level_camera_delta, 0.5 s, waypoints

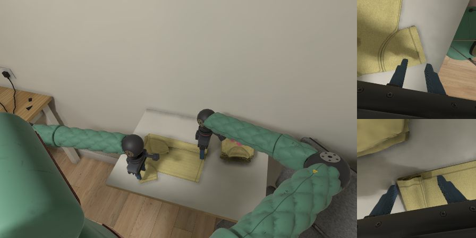R 87 988 709, -3 99 -10, -29 -11 -95, 82. L -211 963 572, 0 100 0, -29 0 -96, 36. Base. Camera 1017, -3 73 68, 100 4 0

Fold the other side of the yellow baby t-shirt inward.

R499478498500500500494 L499502500500500500494 B500500500
